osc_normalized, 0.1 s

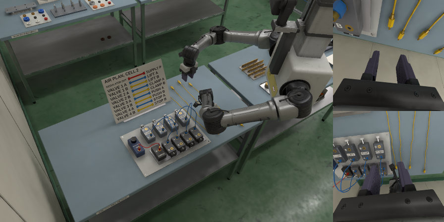R 519 -138 309, -1 0 -100, -75 -67 0, 38. L 348 22 117, -31 33 -89, -73 -69 0, 38. Base. Camera 590 1110 1422, 2 -66 -76, -100 -8 4

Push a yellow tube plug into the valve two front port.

[0.000, 0.000, 0.000, 0.000, 0.000, 0.000, 0.20, 0.003, -0.009, -0.089, 0.026, 0.018, 0.002, 0.20, 0.000, 0.000, 0.000]
